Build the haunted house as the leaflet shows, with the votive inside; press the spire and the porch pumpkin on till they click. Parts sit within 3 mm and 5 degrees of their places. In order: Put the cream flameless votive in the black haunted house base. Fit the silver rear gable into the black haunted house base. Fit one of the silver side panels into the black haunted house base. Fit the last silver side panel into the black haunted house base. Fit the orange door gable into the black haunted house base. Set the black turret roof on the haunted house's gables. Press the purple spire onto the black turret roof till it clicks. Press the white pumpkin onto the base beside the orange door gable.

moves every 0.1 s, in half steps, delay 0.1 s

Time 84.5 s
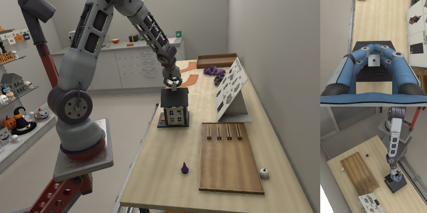C527 R507607540508581558599500488000t519496645i518506646m482520648r482482647e458483463

hold
hold
hold
R501500498
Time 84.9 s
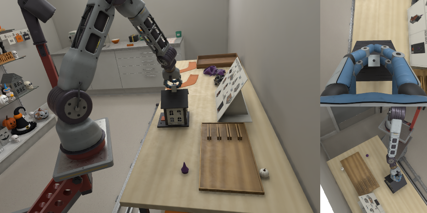C527 R507609540508581558599500488000t519496645i518506646m482520648r482482647e459484464

hold
hold
hold
R498500499
R498502499
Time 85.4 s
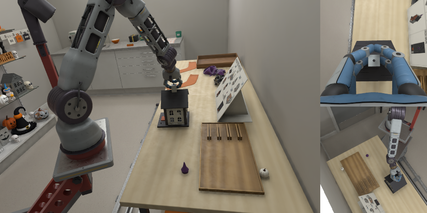C527 R507609540508581558599500488000t519496645i518506646m482520648r482482647e459484464

R497506501
R498508499
R498510499498498499500
R500510500
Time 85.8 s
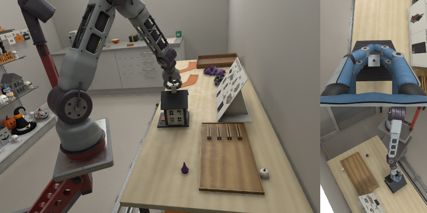C527 R506610540508581558599499488000t519496645i518506646m482520648r482482647e460484464

R500512500
R500508500
R501506498
R500504500r500530486
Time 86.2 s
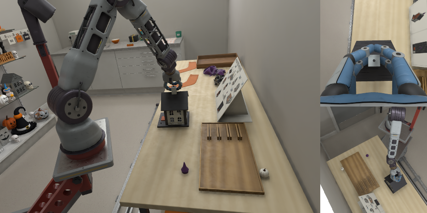C527 R506612540507581558599499489000t519496645i518506646m482520648r482482647e461485465

hold
R500500500
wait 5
Rt500513493i500480488m500472487r500527487
Rt500498498i500496496m500486494r500513494
Rt500482501i500517500m500504498r500494499
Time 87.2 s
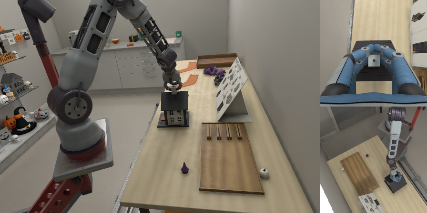C527 R506612540507581558599499489000t519496645i518506646m482520648r482482647e461485465

Rt500476501i500526501m500512499r500487499
R498500499t500476502m500514500r500485500
Rm500512500
Rm500505500r500495500
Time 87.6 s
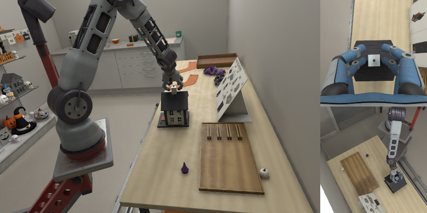C527 R506612540507581558599499489041t519471647i518528646m482530647r482470646e461485465

Rm500501500r500499500
Rm500499500r500501500
hold
Rm500499500
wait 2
R500484500t500504500i500497500m500497500r500503500
R501466498500502500500t500503500
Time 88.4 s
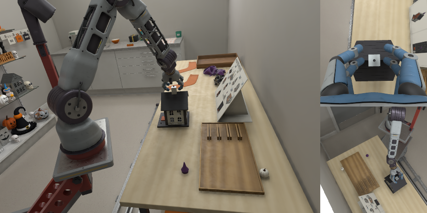C527 R506612540507581558599499489048t519468647i518532646m482532647r482468647e461485465

R501446489495508497500t500509498i500488498m500488498r500512498
R501442476489516495500t500502500i500499500m500498500r500502500
R498460459484524492500t500505499i500495499m500494499r500506499
R498492445482534491500t500497501i500503501m500503501r500497501
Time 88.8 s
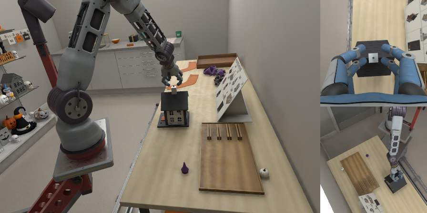C527 R506603537512583554598497483034t519475646i518525645m482525646r482475646e454480461

R498516430485544490500i500502501
R500524418488550488500
R500524427494542490500
R499520446498530495500
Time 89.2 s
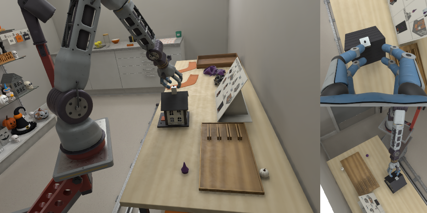C527 R507604523532586539589487456039t519472647i518527647m482527647r482473647e447475457

R500518458502524496500
R500516460504522497500
R500516460504520497500
R500516458504522497500
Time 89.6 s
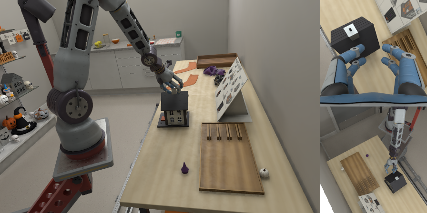C527 R507607513541585532579485440039t519472647i518528647m482528647r482472647e446474456

R501524434507536499500
R504534402513552502500
R504540382516564503500
R503540379515566505500
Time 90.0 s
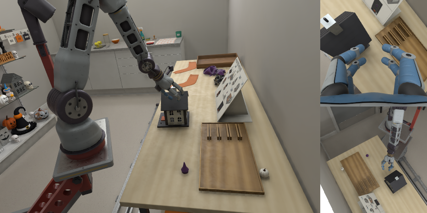C527 R508611499549584526561488422040t519472647i518528647m482528647r482472647e447474454

R504540377511568505500
R504540377505570507500
R505542380501572507500
R506540378499572506500
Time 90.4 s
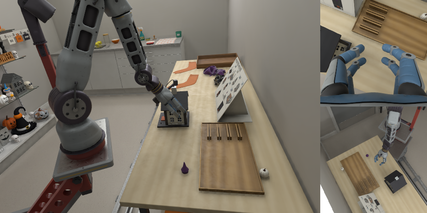C527 R509620474554584508518498402040t519472647i518528647m482528647r482472647e454476452

R506542378499574506500
R506540378500578504500
R507542381501578503500
R507542381502578501500
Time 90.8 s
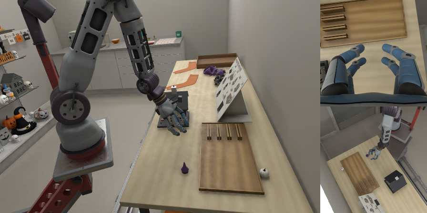C527 R511628448547586482466499406040t519472647i518528647m482528647r482472647e465481450

R505552398501568498500
R505562422500552500500
R504558455500530500500
R501542480500514500500
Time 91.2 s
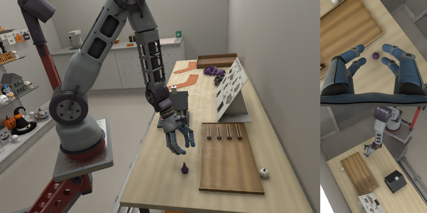C527 R512638427534587464427500432040t519472647i518528647m482528647r482472647e479490445

R499522497
hold
hold
hold
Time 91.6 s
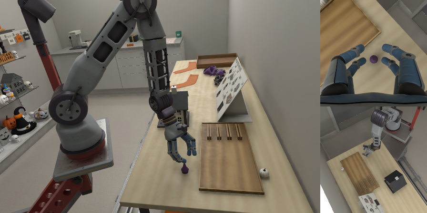C527 R512644424532587462423500436040t519472647i518528647m482528647r482472647e485495445

hold
R499508502
R499516502
R499528502
R499536502
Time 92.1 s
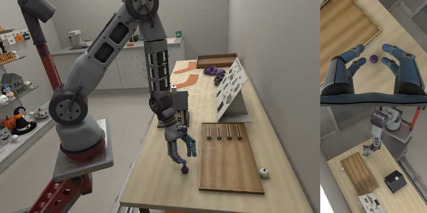C527 R512646424532587462423500436040t519472647i518528647m482528647r482472647e486497445

R499544502
R499544502
R500534500
R500522500
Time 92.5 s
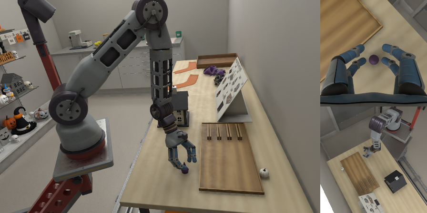C527 R511655425532587462423500436040t519472647i518528647m482528647r482472647e492505448

R500510500
R500504500
hold
hold
Rm500493502r500507502
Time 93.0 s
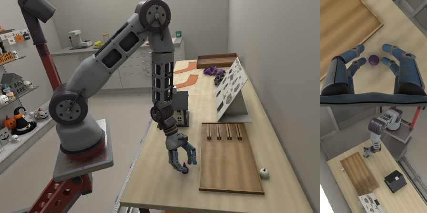C527 R511657424532587462423500436040t519472647i518528647m482528647r482472647e495508449

Rm500485496r500515496
Rm500485496r500515496
Rm500485495r500515495
Rm500487495r500513495
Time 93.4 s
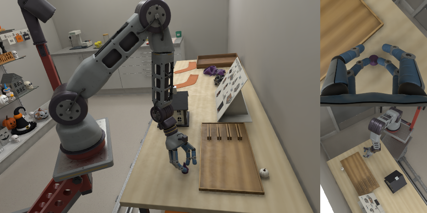C527 R511657424532587462423500436040t519472647i518528647m482514644r482486644e495508448

Rm500488495r500512495
Rm500486494r500514494
hold
Rm500487494r500513494
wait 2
R500490500
R500480500
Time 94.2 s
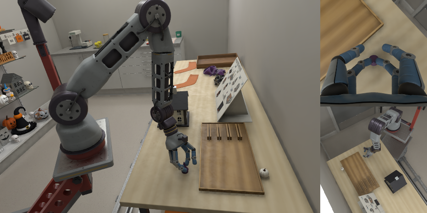C527 R511657424532587462423500436040t519472647i518528647m482512643r482488643e495508448

R500464500
R500456500
R498460499
R500474500
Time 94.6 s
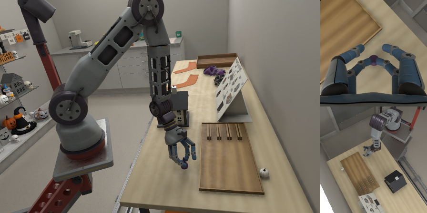C527 R511649424532587462423500436040t519472647i518528647m482512643r482488643e490502447

R500488500
hold
R500500500
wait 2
R499482502500498500500
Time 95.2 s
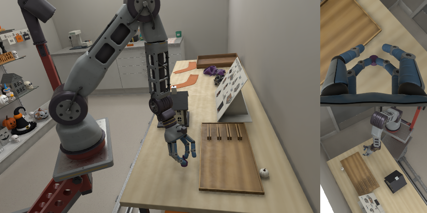C527 R511647424532587462423500436040t519472647i518528647m482512643r482488643e487498446

R500460509501494498500
R498432532499480497500
R498418559499464497500
R495424587497450501500
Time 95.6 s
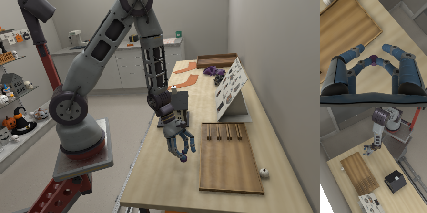C527 R511639427535586464427501431040t519472647i518528647m482512643r482488643e480491446

R497440603498440504500
R496452614497434505500
R496454614500432504500
R497458616501432503500
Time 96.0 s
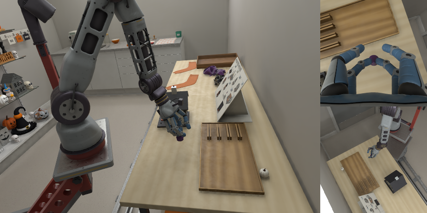C527 R510626448545587479460499408040t519472647i518528647m482512643r482488643e462480449

R496456618504434502500
R497454621504434500500
R499454622504432500500
R499454622502432501500
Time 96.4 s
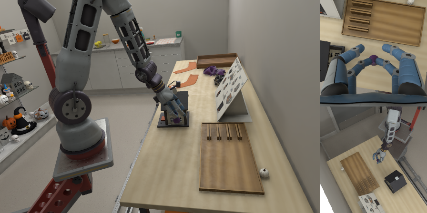C527 R509617473549587503507499400040t519472647i518528647m482512643r482488643e451474450

R499454622502432501500
R499452622502432501500
R499454620500432500500
R501454616498434499500
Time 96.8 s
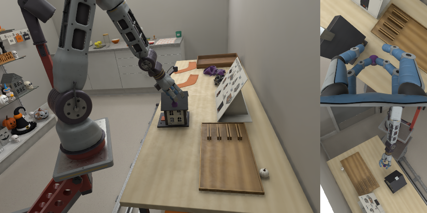C527 R508608498542587526553500415040t519472647i518528647m482512643r482488643e445472450

R502454614500436500500
R502454610500438500500
R503456608502438501500
R502466601502440501500
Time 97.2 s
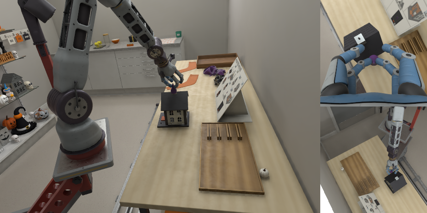C527 R508599522527587541585498447040t519472647i518528647m482512643r482488643e445473453

R503478590502446501500
R502496559502464501500
R502510528502482501500
R501512507
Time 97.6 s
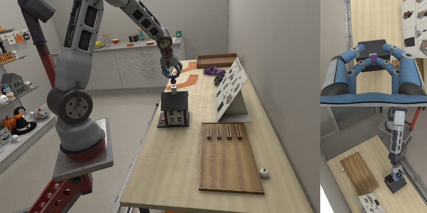C527 R507594540510587548598498481040t519472647i518528647m482512643r482488643e450477459

hold
hold
hold
hold
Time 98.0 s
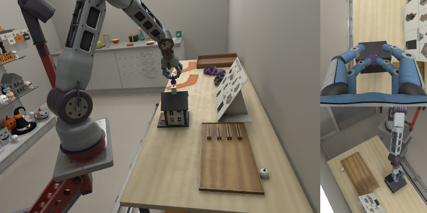C527 R507596541509587548599499484040t519472647i518528647m482512643r482488643e451478460

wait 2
R500502500
R500504500
R499508502
R497510501
R497512501
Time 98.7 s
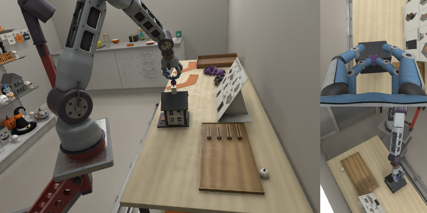C527 R507596541509587548599499484040t519472647i518528647m482512643r482488643e452479461

R498512499
R500512500
R500510500
R500510500
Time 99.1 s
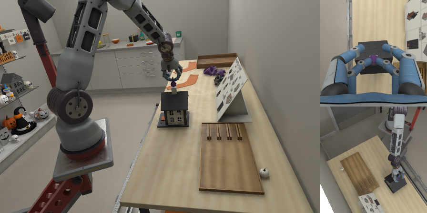C527 R507599541509587548599499484040t519472647i518528647m482512643r482488643e453480462

R500510500
R500510500
R500508500
R500508500
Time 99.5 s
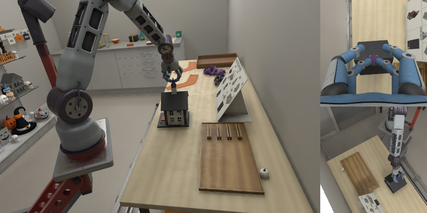C527 R507601541509587548599499484040t519472647i518528647m482512643r482489643e453480463

hold
R500500500
hold
hold
hold
